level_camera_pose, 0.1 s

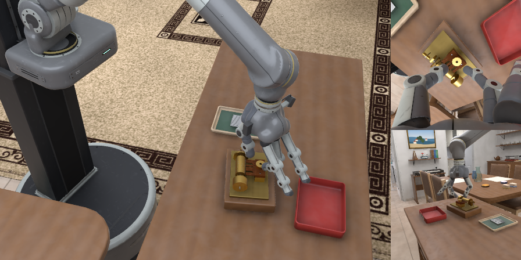R 162 785 716, 0 100 0, 63 0 -78, 33, tips 0 -29 176, 30 125 157, 0 27 178, -30 125 157. Camera 898, 0 69 72, 100 0 0
R540696429500600500563500422033t500500500i500500500m500500500r500500500

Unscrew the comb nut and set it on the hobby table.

R541697429500600500552500414033
